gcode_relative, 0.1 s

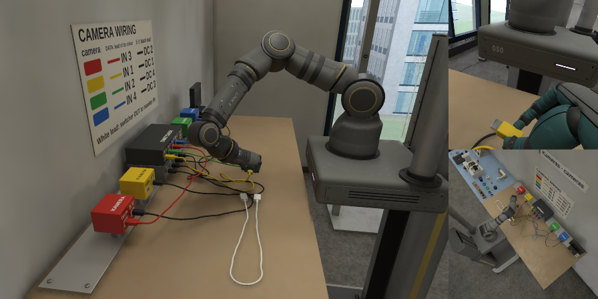R 347 65 77, -5 -57 -82, -100 8 1, 5, tips 14 26 105, 13 49 106, 6 38 52. Base. Camera 313 860 495, 13 -90 -41, -99 -14 1

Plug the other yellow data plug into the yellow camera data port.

G91 G1 X7.7 Y5.7 Z0.7 A0.0 B0.0 C4.0 S0.0
